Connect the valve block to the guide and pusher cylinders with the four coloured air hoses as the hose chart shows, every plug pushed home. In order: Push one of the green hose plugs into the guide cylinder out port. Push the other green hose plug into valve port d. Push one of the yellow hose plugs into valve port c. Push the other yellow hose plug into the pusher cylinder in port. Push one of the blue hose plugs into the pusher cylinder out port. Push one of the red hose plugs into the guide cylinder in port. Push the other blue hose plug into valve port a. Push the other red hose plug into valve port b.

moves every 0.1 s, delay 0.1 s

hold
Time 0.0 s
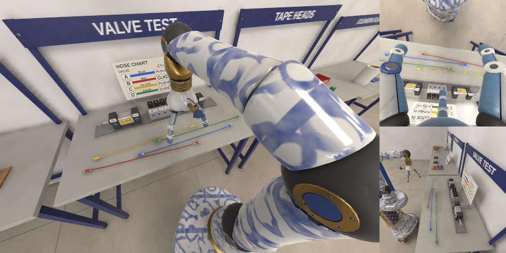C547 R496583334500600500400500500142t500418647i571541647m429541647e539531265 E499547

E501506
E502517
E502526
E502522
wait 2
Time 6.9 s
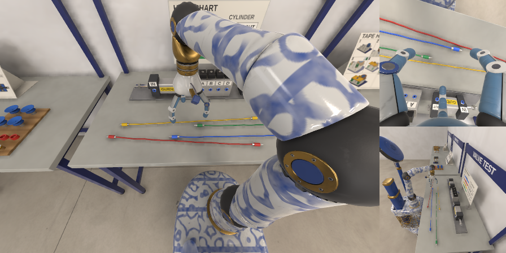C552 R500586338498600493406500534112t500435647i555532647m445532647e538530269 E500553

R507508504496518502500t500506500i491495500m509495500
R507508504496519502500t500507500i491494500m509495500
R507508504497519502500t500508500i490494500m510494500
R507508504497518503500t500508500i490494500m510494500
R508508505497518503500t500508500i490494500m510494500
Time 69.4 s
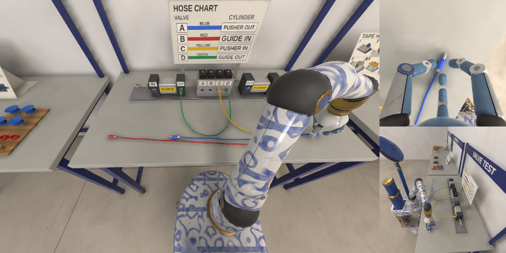C552 R649620335534594503496504400033t500476646i521512646m479512646e554541304 E500553

R500512500
R500511500
R501509500t500503500i497499500m498501502
Rt500505500i495498500m497501504
hold
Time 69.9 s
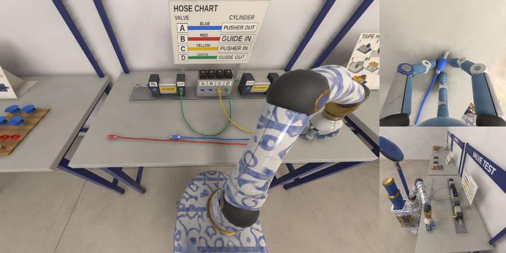C552 R649623335534594503496505400028t500476647i521512647m486509642e555541305 E500553

Rt500505500i495497500m496501504
Rt500505500i496497500m497500504
Rt500505500i496497500m497500504
Rt500506500i495497500m498500504
Rt500502499i499499499m495502503
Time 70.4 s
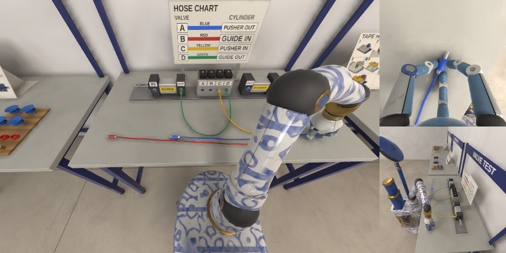C552 R649623335534594504496505400018t500481647i515509647m489508644e555541304 E500553

Rt500510495i488493493m504496497
Rt500519489i479487485m514490490
Rt500525486i474484480m521486485
Rt500523487i480484484
Rt500522488i486484488
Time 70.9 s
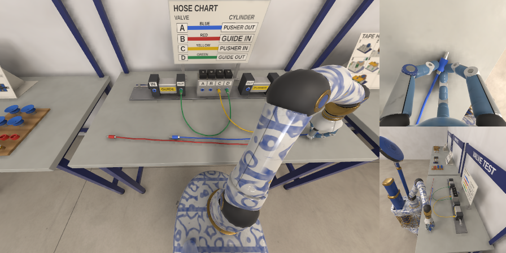C552 R649623335534594504496505400009t500483646i505508643m492507642e554541304 E500553

Ri487484488m517486486
Ri488484489
R501503499
R501494499
R500483499i489483489m517485486
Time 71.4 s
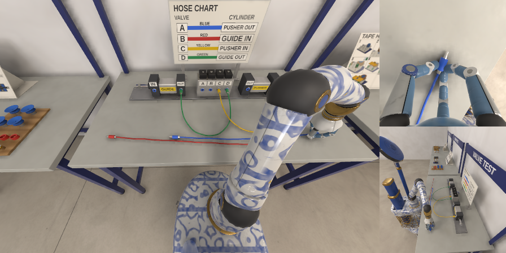C552 R649623335534594503496505400008t500483646i505508643m492507642e554541304 E500553

R497471501499498500500t499521488i492484491m514486488
R493467505499494500500t499517491i497486495m509489492
R485473511500489500500t499518491i496485495m510488492
R478481516500484500500t499521488i493484492m512487489
R474486519500482500500t499521489i495485493m511487490
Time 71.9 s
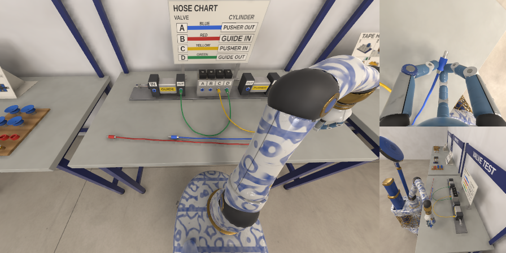C552 R643609339534594508511504401009t500482646i506507644m493506642e550537297 E500553

R473488520500481500500t500519491i486489489m511491492
R473490520500480500500t500521489i484488487m514490490
R473491520500481500500t500523488i481486485m516488488
R472493521500481501500t500523487i481485484m517487486
R472494520500481501500t500523487
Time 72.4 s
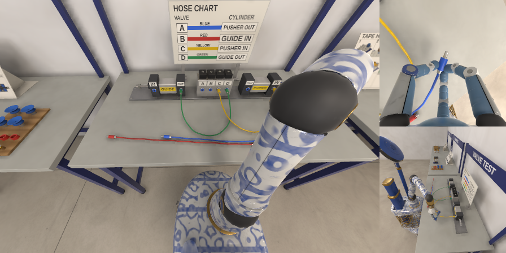C552 R628604351529594519545504411008t500483646i505508643m493507642e546533289 E500553

R472496521500480500500
R472497521500480500500
R471499522500481501500
R471500522500481501500
R471501522500481500500
